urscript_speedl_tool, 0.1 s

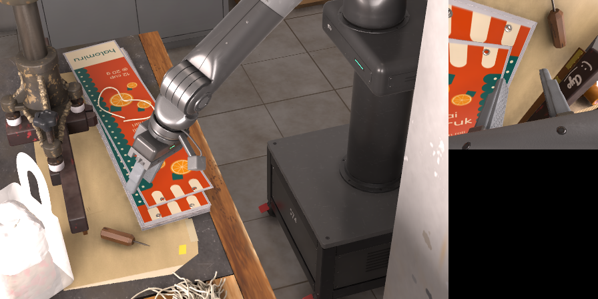R -189 917 1033, -45 89 -2, -49 -27 -83, 44. Camera 996, -2 63 77, 100 4 0

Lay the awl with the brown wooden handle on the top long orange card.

speedl(in_tool([0.075, 0.166, 0.060, 0.05, -0.13, -0.31]), a=5)
rq_move(154)
